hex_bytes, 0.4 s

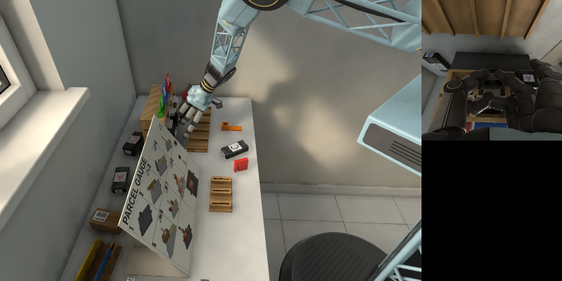R -120 728 958, -57 82 3, -6 0 -100, 9, tips 0 -16 176, 30 87 178, 0 16 178, -30 -25 119. Base. Camera 840, 0 67 74, 100 0 0

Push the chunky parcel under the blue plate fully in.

88D83679D800800800E5E8007F07F580080080080080D809800800800801800802
